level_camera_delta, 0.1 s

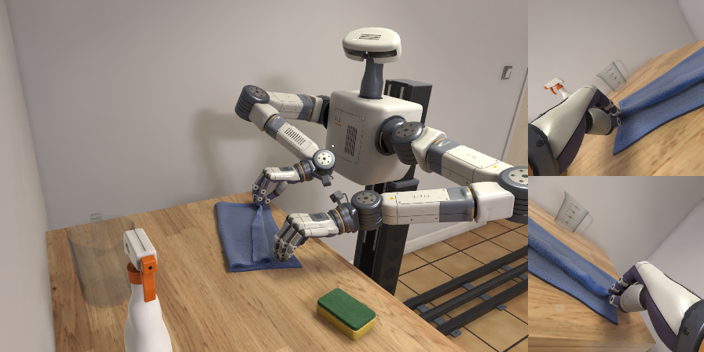R 8 488 1010, -56 82 -14, -79 -57 -20, 0, tips 15 38 125, 21 53 126, 4 52 126, -13 47 122, -28 49 109. L 59 489 746, -56 82 -13, 79 58 20, 0, tips 14 -43 124, 20 -51 126, 4 -51 125, -12 -49 122, -28 -51 109. Camera 521, 2 38 93, 100 -4 0

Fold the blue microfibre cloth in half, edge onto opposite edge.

R500502500500500500504t501495498i500506499m500509499r500515500l499515501 L499501500500500500507t501510500i501491500m500490501r500489500l499488500
